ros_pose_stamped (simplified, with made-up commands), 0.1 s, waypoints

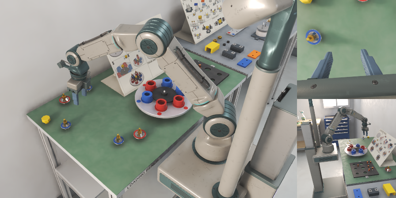R 617 207 113, 13 4 -99, 34 -94 0, 54. Base. Camera -211 710 885, 50 -58 -64, -76 -65 0
pose: {position: {x: 0.6168, y: 0.2069, z: 0.1128}, orientation: {x: -0.983, y: -0.173, z: -0.066, w: 0.010}}
gripper: {position: 0.0542}
base: {forward: 0.0000, left: 0.0000, turn_left: 0.000}

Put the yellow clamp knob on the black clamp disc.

pose: {position: {x: 0.6867, y: 0.3029, z: 0.0837}, orientation: {x: -0.981, y: -0.172, z: -0.084, w: 0.014}}
base: {forward: 0.0001, left: 0.0000, turn_left: -0.001}
